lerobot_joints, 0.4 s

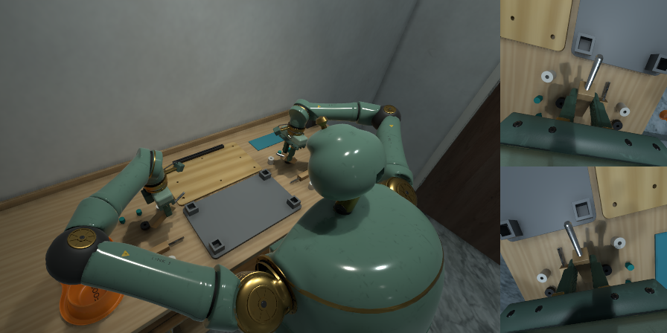R joints 132 51 -118 102 -98 91 -73, 531 -265 104, 0 10 -99, 100 0 0, 23. L joints 134 50 -121 102 -95 89 -72, 531 263 104, 0 -10 -100, -100 -1 0, 23. Torso joints 206. Base. Camera -14 386 772, 57 -48 -67, -58 -81 8
{"right_j1.pos": 131.8, "right_j2.pos": 51.1, "right_j3.pos": -118.1, "right_j4.pos": 101.5, "right_j5.pos": -97.6, "right_j6.pos": 91.4, "right_j7.pos": -72.7, "right_grip.pos": 21, "left_j1.pos": 134.1, "left_j2.pos": 49.9, "left_j3.pos": -121.3, "left_j4.pos": 101.7, "left_j5.pos": -95.4, "left_j6.pos": 89.1, "left_j7.pos": -71.8, "left_grip.pos": 21, "t1.pos": 205.7, "forward.pos": 0.0, "left.pos": 0.0, "turn_left.pos": 0.0}

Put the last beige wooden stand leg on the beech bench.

{"right_j1.pos": 135.3, "right_j2.pos": 40.7, "right_j3.pos": -129.6, "right_j4.pos": 104.9, "right_j5.pos": -117.0, "right_j6.pos": 103.7, "right_j7.pos": -67.4, "right_grip.pos": 12, "left_j1.pos": 135.3, "left_j2.pos": 40.0, "left_j3.pos": -130.0, "left_j4.pos": 105.0, "left_j5.pos": -116.9, "left_j6.pos": 103.5, "left_j7.pos": -66.4, "left_grip.pos": 0, "t1.pos": 206.2, "forward.pos": 0.0, "left.pos": 0.0, "turn_left.pos": 0.0}
